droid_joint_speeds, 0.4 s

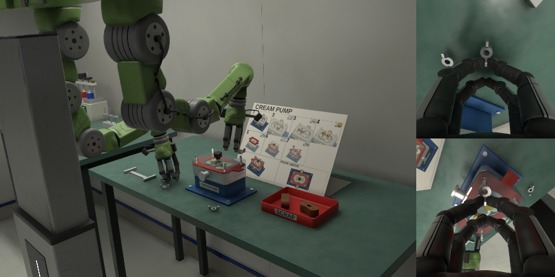R joints -14 4 55 49 130 147 -77, 519 -46 1024, -10 14 -99, -82 -58 1, 0, tips 19 -8 146, 18 7 146, -18 6 147, -18 -5 147. L joints 7 -16 26 89 150 116 -10, 432 204 875, 10 -14 -98, 82 58 0, 0, tips 18 8 147, 18 -7 147, -18 -5 146, -18 6 146. Torso joints 844. Base. Camera -444 -1004 1465, 64 71 -29, 73 -68 -7

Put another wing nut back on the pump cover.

[0.00, 0.01, -0.01, 0.00, 0.00, 0.00, 0.00, 1.00, 0.000, -0.017, 0.007, 0.000, 0.025, 0.012, 0.000, 0.022, 0.015, 0.000, -0.022, 0.015, 0.00, -0.03, 0.11, 0.06, -0.11, 0.20, -0.09, 1.00, 0.000, -0.007, -0.006, 0.000, 0.012, -0.008, 0.000, 0.012, -0.007, 0.000, -0.011, -0.009, 0.000, 0.000, 0.000, 0.000]
